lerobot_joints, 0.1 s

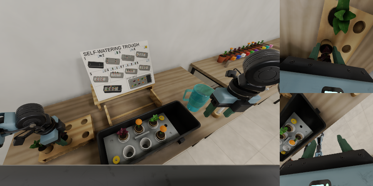R joints 116 70 -94 129 98 -93 60, 350 -303 1073, 1 0 -100, 0 -100 0, 69. L joints 88 81 -98 127 -107 73 -12, 317 375 899, 0 0 -100, 88 48 0, 40. Torso joints 490. Base. Head 0 46. Camera 130 0 1415, 70 0 -72, 0 -100 0
{"right_j1.pos": 116.3, "right_j2.pos": 69.6, "right_j3.pos": -94.2, "right_j4.pos": 129.3, "right_j5.pos": 97.7, "right_j6.pos": -92.7, "right_j7.pos": 59.9, "right_grip.pos": 63, "left_j1.pos": 88.2, "left_j2.pos": 80.9, "left_j3.pos": -97.9, "left_j4.pos": 127.2, "left_j5.pos": -106.8, "left_j6.pos": 73.0, "left_j7.pos": -12.2, "left_grip.pos": 36, "t1.pos": 490.4, "forward.pos": 0.0, "left.pos": 0.0, "turn_left.pos": 0.0, "pan.pos": 0.0, "tilt.pos": 45.8}

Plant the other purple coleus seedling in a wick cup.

{"right_j1.pos": 116.3, "right_j2.pos": 69.6, "right_j3.pos": -94.2, "right_j4.pos": 129.3, "right_j5.pos": 97.7, "right_j6.pos": -92.7, "right_j7.pos": 59.9, "right_grip.pos": 63, "left_j1.pos": 88.5, "left_j2.pos": 81.1, "left_j3.pos": -97.6, "left_j4.pos": 127.5, "left_j5.pos": -106.4, "left_j6.pos": 73.5, "left_j7.pos": -12.3, "left_grip.pos": 31, "t1.pos": 490.4, "forward.pos": 0.1, "left.pos": -0.1, "turn_left.pos": 0.0, "pan.pos": 0.0, "tilt.pos": 45.8}
